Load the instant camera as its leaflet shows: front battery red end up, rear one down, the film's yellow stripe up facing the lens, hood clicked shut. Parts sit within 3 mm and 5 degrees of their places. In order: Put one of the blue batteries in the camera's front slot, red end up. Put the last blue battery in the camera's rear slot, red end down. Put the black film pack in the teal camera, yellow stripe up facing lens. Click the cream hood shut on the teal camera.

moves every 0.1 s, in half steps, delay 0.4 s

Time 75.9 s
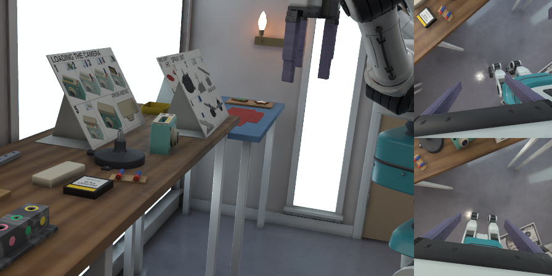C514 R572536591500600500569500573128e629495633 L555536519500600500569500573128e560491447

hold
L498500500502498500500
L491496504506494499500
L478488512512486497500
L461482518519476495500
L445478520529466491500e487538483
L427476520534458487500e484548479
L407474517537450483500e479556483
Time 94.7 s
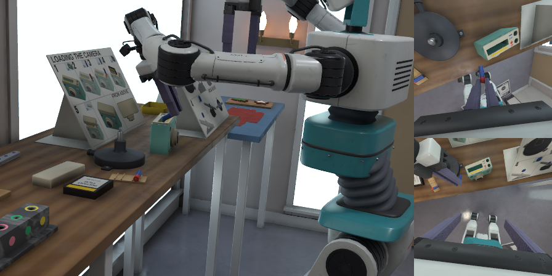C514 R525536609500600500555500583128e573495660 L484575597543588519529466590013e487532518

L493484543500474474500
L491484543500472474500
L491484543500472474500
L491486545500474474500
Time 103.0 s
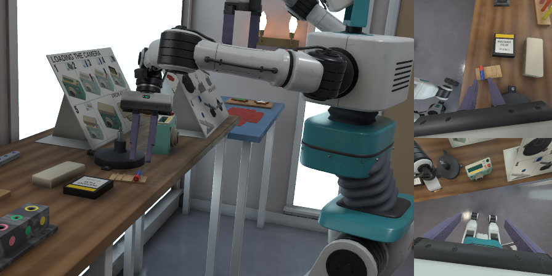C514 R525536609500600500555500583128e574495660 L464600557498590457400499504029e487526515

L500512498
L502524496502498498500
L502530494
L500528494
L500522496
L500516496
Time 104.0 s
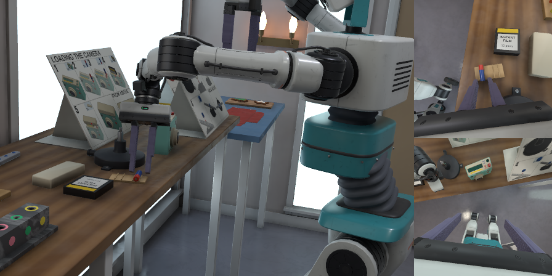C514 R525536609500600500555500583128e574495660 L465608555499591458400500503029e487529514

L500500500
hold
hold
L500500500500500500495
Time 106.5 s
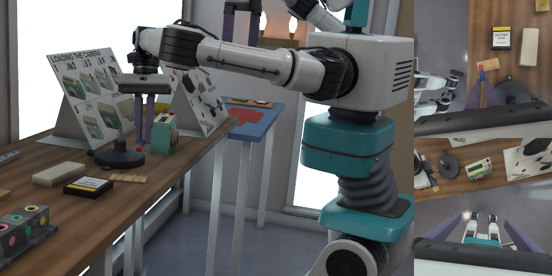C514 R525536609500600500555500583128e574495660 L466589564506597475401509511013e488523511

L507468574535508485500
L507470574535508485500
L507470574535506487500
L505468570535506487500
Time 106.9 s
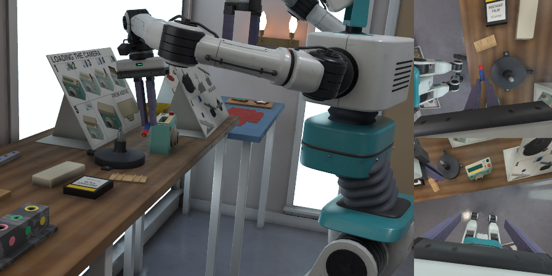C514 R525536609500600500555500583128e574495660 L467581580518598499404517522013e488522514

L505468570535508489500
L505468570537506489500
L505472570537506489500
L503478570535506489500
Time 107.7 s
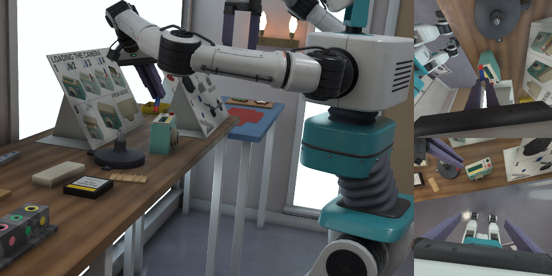C514 R525536609500600500555500583128e574495660 L470566612539580545412518544013e487528522

L503500566538506493500
L504510560536506493500
L503526544524504496500
L502538526512502497500
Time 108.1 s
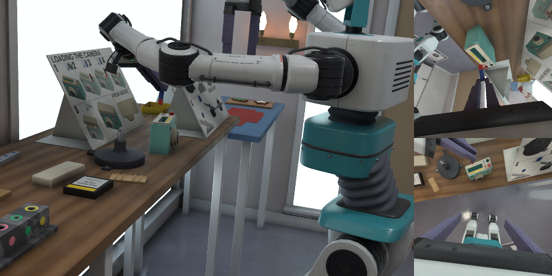C514 R525536609500600500555500583128e574495660 L471563628547562563415511552013e487535528

L501532512
L500522504
L498510500
hold
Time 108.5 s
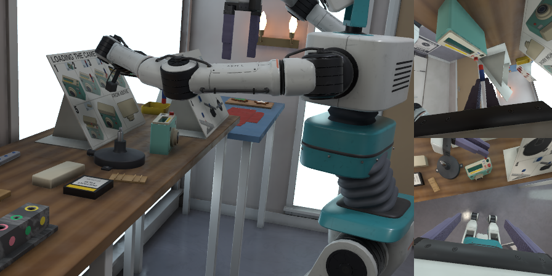C514 R525536609500600500555500583128e574495660 L472566640553543573418502558013e488544536

L500502498
hold
hold
hold
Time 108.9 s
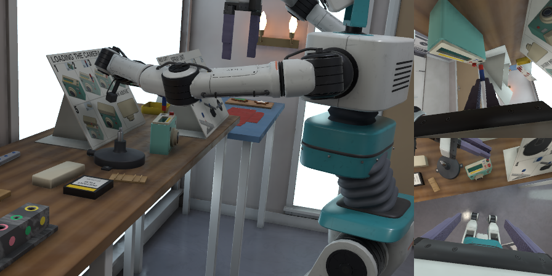C514 R525536609500600500555500583128e574495660 L472571642553541574418501558013e489547538

L500504500500500502500
L502508502
L502510502
L500510500
L500512500
L500510500
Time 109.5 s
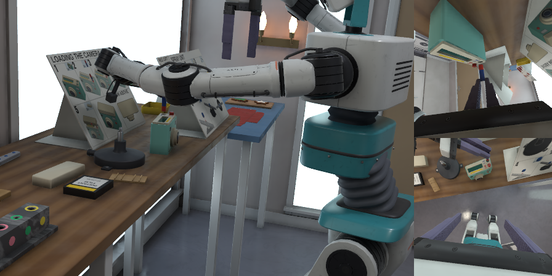C514 R525536609500600500555500583128e574495660 L472571642553542574419501558013e489547538

L500506500
hold
hold
hold
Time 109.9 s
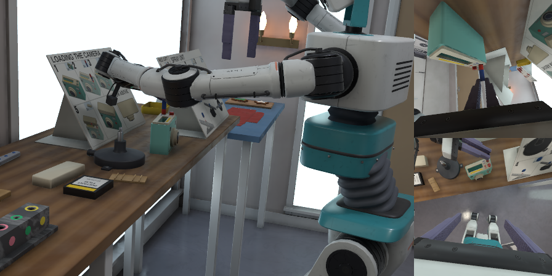C514 R525536609500600500555500583128e574495660 L472574642553542574419500558013e489548538

L500512500
L500524500
L500532500
L500532500
L500526500
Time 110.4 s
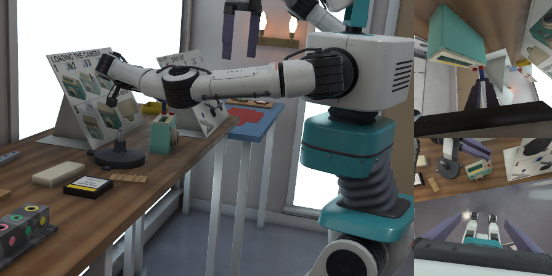C514 R525536609500600500555500583128e574495660 L472575642553542574419500558013e489548538

L500518500500500502515
L500510500500500502512
hold
hold
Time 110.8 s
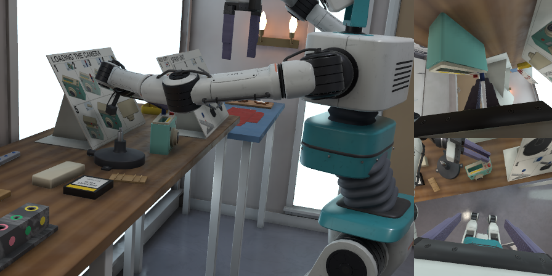C514 R525536609500600500555500583128e574495660 L472581642553542574419500558013e490551538

hold
L500500500
hold
hold
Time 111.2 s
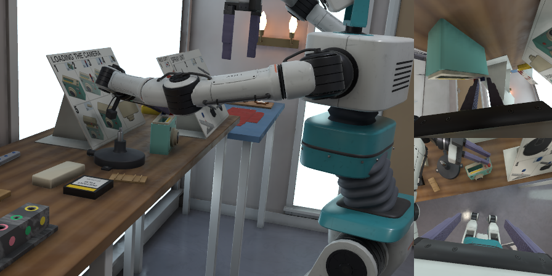C514 R525536609500600500555500583128e574495660 L472583642552542574419500558028e490552539

hold
hold
R521490513502500498500e521480509 L498488496
R546480527504498496500e543458519 L493474488
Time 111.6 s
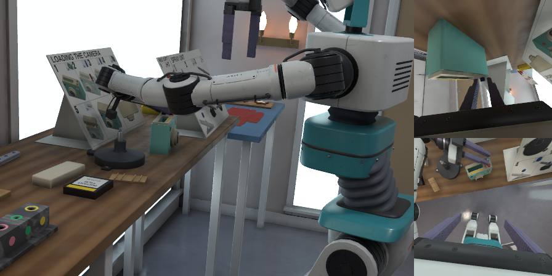C514 R525536609500600500555500583128e574495660 L472583642552542574419500558025e490552539

R571470541506498494500e566444527 L486462475498498500500
R586466552507500491500e584440530 L481460459494498502540
R588472560506500494500e597446533 L473466436492496505540e488470441
R587480564e605458539 L470474416490494507540
R587490568e600484551 L467482404491492509540
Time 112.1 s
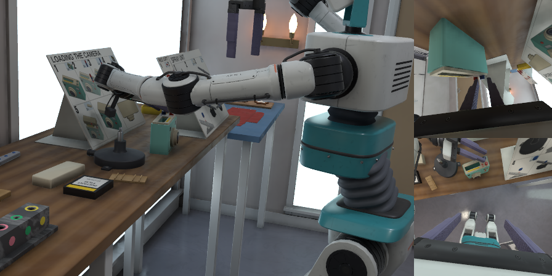C514 R529534612501600501555498584128e578490662 L472581641552542574418500558025e490551538

R587498568498500500500e592512560 L469490400489494509536
R589498562496500502500e593526562 L467496398488494507500
R590492552494502504500e594530553 L469500400488494507500
R579490539494502504500e581528540 L471504398488494507500
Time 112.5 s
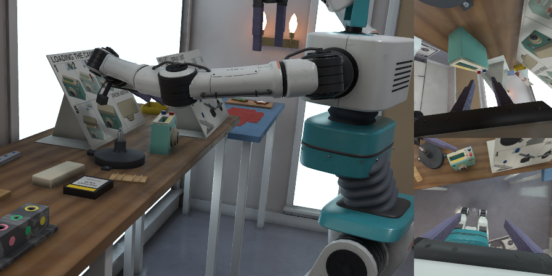C514 R551527626505600505554493584128e605479673 L465573625547549573416500554065e487544520

R560492526496502504500e560524526 L471506396488492507500
R531494514e531512512 L471510396490492505500
Re506502502 L475514396490494505500
L477520395488494505500
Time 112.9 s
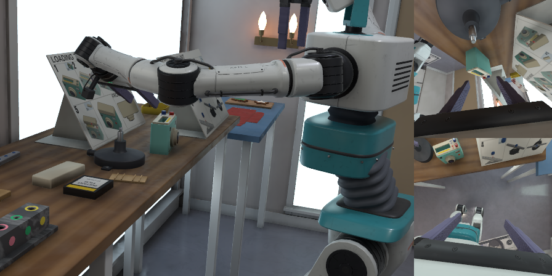C514 R568527637502600502555498584128e621483683 L459572605541557572413499550090e488541508

L479522397486494505500
L479522399488492505500
L477522397488492505500
L475522396488494505500
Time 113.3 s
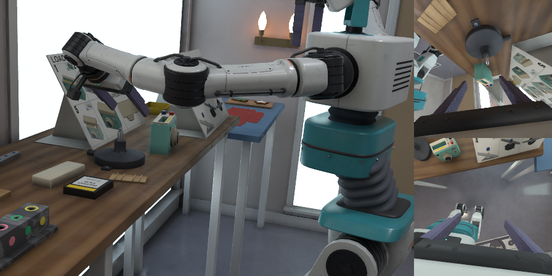C514 R576526641499600500555501583128e629487686 L452574582533564569411498545095e492539494

L475522398488494505500
L477520397488492503500
L475520396486492503500
L475524398486492503500
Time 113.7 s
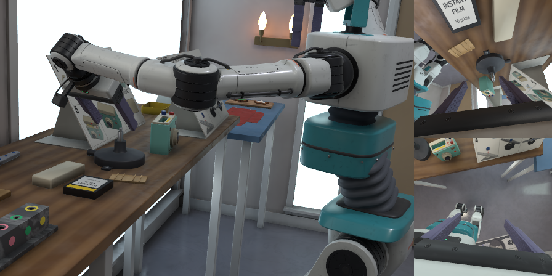C514 R576526641500600500555500583128e629487686 L447579556526572564408498539095e498538483

L475528400488494503500
L477540403488494503500
L478550415488492503500
L486556447488494503500
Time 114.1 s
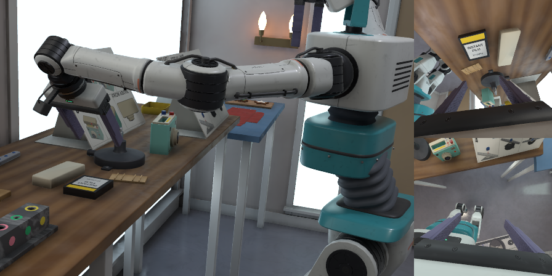C514 R576526641500600500555500583128e629487686 L441584533520578559406499534095e501537479

L495554482490496503500
L500538498
L500520502
L500508504
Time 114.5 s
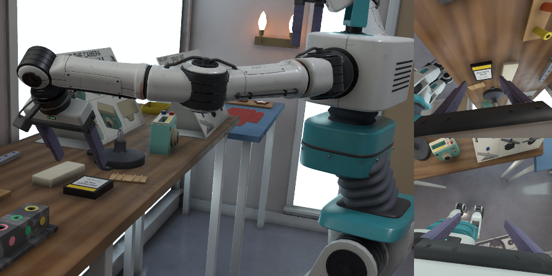C514 R576526641500600500555500583128e629487686 L436592515516582554404500529095e500538479

hold
L500500500
hold
hold
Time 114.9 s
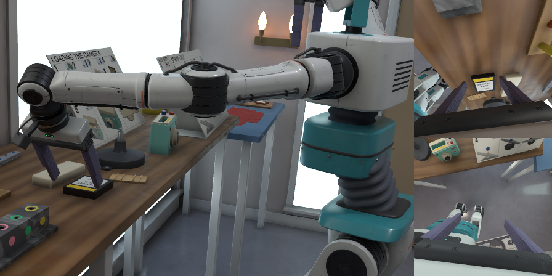C514 R576526641500600500555500583128e629487686 L436600512514585551404500527095e501540479

L500512504
L501524508
L501530510
L503528508
L502522506
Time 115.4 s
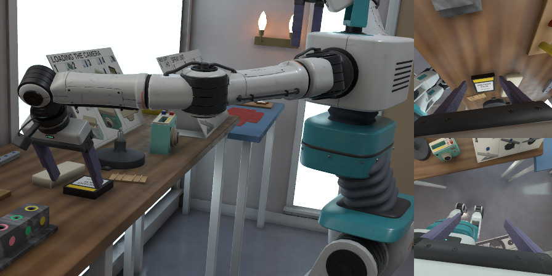C514 R576526641500600500555500583128e629486686 L436601513514585551404500527095e501540479

L502514504
L500508502
hold
hold
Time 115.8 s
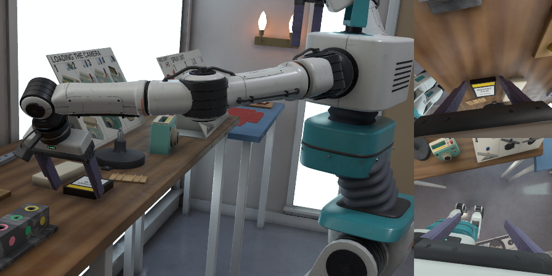C514 R576526641500600500555500583128e629486686 L436607515514585551404500527095e501542479

L500498500498500500494
hold
L500500500500500500500
hold
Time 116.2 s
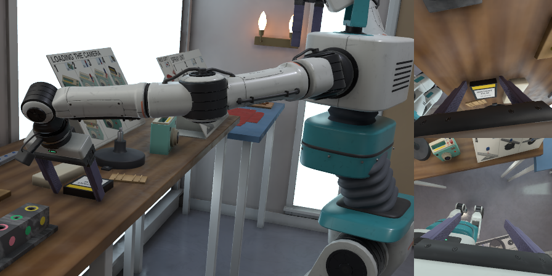C514 R576526641500600500555500583128e629486686 L436608515514585551404500527095e501543479

hold
L500500500500500500494
hold
L500500500500500500494
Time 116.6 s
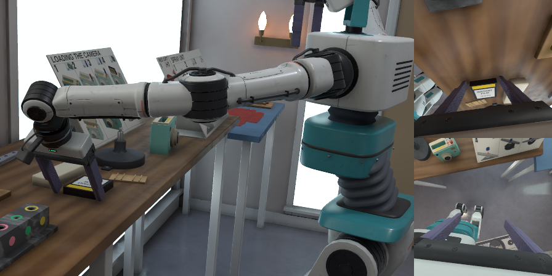C514 R576526641500600500555500583128e629486686 L436608515514585551404500527089e501542479

hold
L500500500500500500494
hold
hold
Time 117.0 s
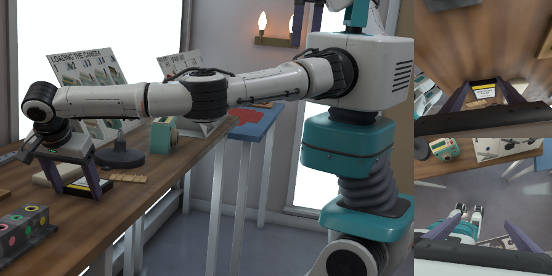C514 R576526641500600500555500583128e629486686 L436608515514585551404500527080e501542479

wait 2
L500486500
L500468500
L500448504500502502500
L501434510498504504500
L500422524491510513500e507470485
L501416538485518519500e503466490
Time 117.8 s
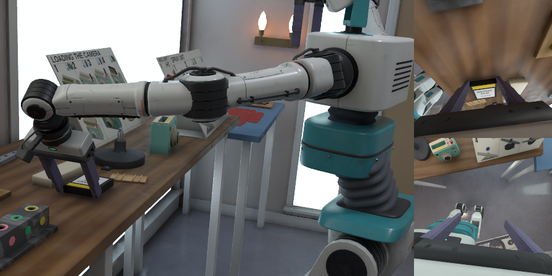C514 R576526641500600500555500583128e629486686 L436606515514585551404500527080e501542479

L500416550484522523500
L498418558484522525500
R500500500 L499424564484522525500
L501426568484522525500
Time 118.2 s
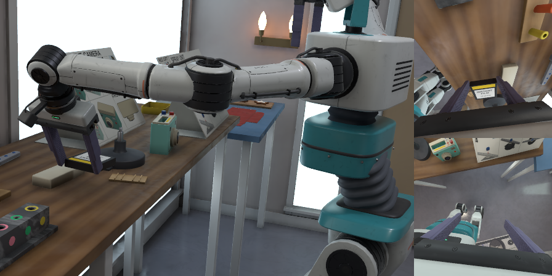C514 R576525641500600500555500583128e629486686 L436591519511588546406494533080e503537476

L501428572484522525500
L499430572484522525500
L501434572484522525500
L505438574484520525500
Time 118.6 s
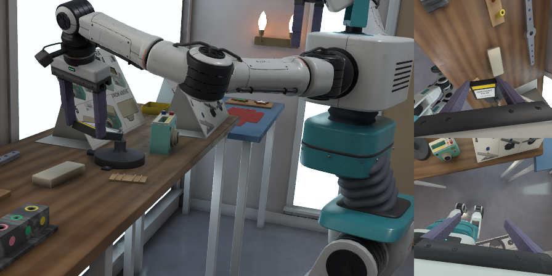C514 R576526641500600500555500583128e629486686 L436573532499595532415482550080e502532478

L510442578484520525500
L512446579482522527500
L518454581482522527500
L526464582484520527500
